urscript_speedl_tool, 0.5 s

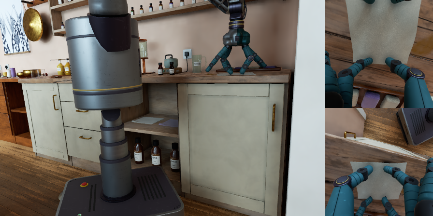R 432 64 1345, 1 100 2, -96 0 27, 36, tips 0 -36 231, 37 160 210, 0 29 233, -37 161 210. L 491 64 1517, -2 100 -5, -96 0 26, 44, tips 0 38 231, 37 -164 207, 0 -34 234, -37 -164 207. Camera 992, -1 20 98, 100 5 0

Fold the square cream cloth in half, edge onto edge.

speedl(in_tool([0.000, 0.001, 0.003, 0.01, 0.02, 0.00]), a=5) # right
rq_move(194) # right
set_thumb([0.000, -0.023, 0.010]) # right
set_index([0.000, 0.020, -0.016]) # right
set_middle([0.000, 0.030, 0.010]) # right
set_ring([0.000, 0.017, -0.014]) # right
speedl(in_tool([-0.001, 0.002, -0.001, 0.00, 0.00, 0.00]), a=5) # left
rq_move(235) # left
set_thumb([0.000, -0.022, -0.006]) # left
set_index([0.000, 0.024, 0.020]) # left
set_middle([0.000, 0.042, -0.013]) # left
set_ring([0.000, 0.025, 0.020]) # left
